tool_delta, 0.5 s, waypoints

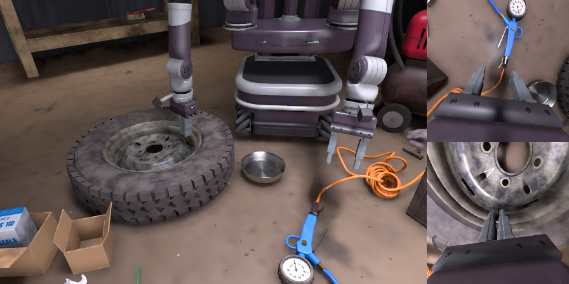R -112 484 857, 0 100 0, -65 0 76, 11. L 313 430 585, -16 95 -27, -90 -2 44, 54. Camera 614, -2 53 85, 100 4 0

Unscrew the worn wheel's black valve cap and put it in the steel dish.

R488480467500500500489 L500500500500500499500
